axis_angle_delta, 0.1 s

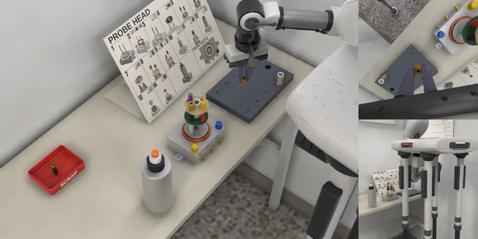R 569 -114 180, 0 0 -100, 43 90 0, 17. Base. Camera -97 766 1258, 48 -45 -76, -70 -72 -1

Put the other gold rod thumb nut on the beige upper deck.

position: 1.2 4.1 2.7; rotation: 0.01 0.01 1.00 25.8; gripper: 1.1
base: 0.0 0.0 0.0
